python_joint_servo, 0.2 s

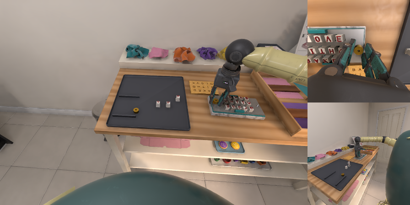R joints 99 40 88 114 98 90 -104, 653 -77 896, 0 0 -100, 3 100 0, 29. Torso joints 503. Camera 124 30 1352, 63 26 -73, 37 -93 0
arm.servo_j([1.735, 0.700, 1.529, 1.992, 1.715, 1.578, -1.817])
arm.gripper.move(0.029)
torso.move(0.503)

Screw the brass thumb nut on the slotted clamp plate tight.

arm.servo_j([1.723, 0.699, 1.545, 1.992, 1.710, 1.590, -2.265])
torso.move(0.502)
